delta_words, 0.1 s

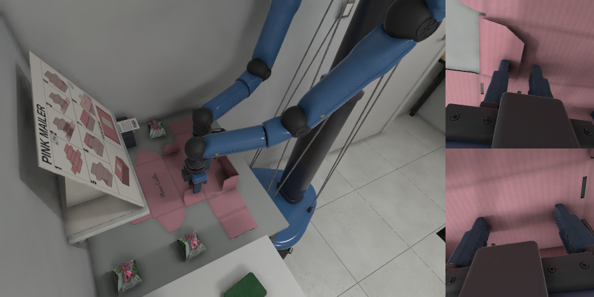R -23 860 707, -1 100 -1, -46 0 89, 94. L -39 847 557, -3 100 4, -46 -5 89, 30. Base. Camera 875, 6 75 66, 100 -8 0

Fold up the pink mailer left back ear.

R right 4 down 15 away 4 tipaway 0 L left 2 down 11 away 3 tipaway 1 close 1 B500500500
